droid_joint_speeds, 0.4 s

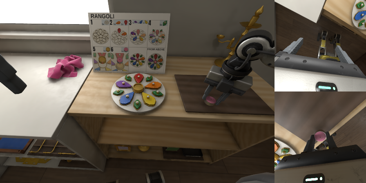R joints 71 83 -68 123 -91 93 -94, 338 -348 59, 0 0 -100, -72 -69 0, 37. L joints 128 60 -85 124 -52 109 -108, 282 219 264, 0 0 -100, 0 -100 0, 110. Torso joints 329. Base. Head -10 46. Camera 119 -14 383, 68 -12 -72, -17 -98 0

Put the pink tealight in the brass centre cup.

[0.14, -0.23, -0.09, -0.04, -0.02, 0.07, 0.19, 0.71, -0.01, 0.01, -0.01, 0.01, -0.01, -0.01, 0.00, 0.00, 0.005, 0.000, 0.000, 0.000, 0.00, 0.00]
